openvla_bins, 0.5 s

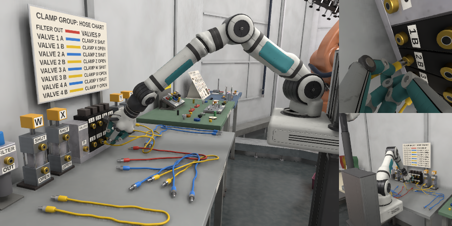R -241 107 1037, -60 71 38, 10 -40 91, 22, tips 0 -14 141, -20 6 93, 16 21 146, -15 -7 146, 13 3 124. Base. Camera 393, 1 -98 -22

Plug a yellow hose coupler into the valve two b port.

131 128 127 128 128 128 38 128 125 131 128 128 128 128 128 128 130 140 134 128 128 128 128 128 128
